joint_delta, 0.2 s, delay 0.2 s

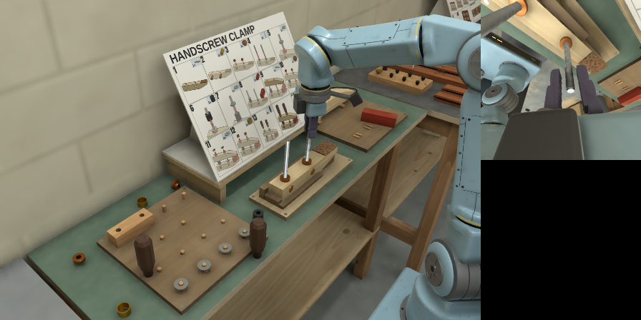R joints 46 8 46 104 -32 86 -74, 452 -38 148, -2 -2 -100, 78 -63 0, 20. Torso joints 300. Base. Camera 15 723 665, 54 -62 -57, -76 -65 0

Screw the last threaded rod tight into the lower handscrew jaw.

R576507573504498490056500 B500500500
